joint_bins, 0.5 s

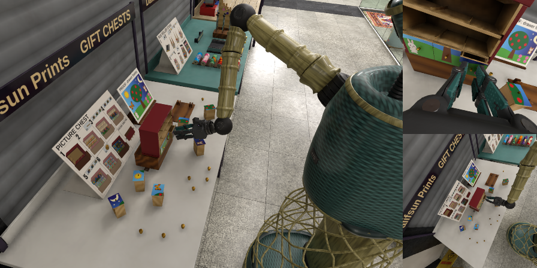R joints 117 44 16 130 -2 75 141, 688 -351 108, 88 -21 -42, -22 -97 1, 20. Torso joints 707. Base. Camera 621 647 987, -3 -75 -66, -100 0 5

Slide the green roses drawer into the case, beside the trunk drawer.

128 127 129 124 130 124 127 46 128 128 128 128
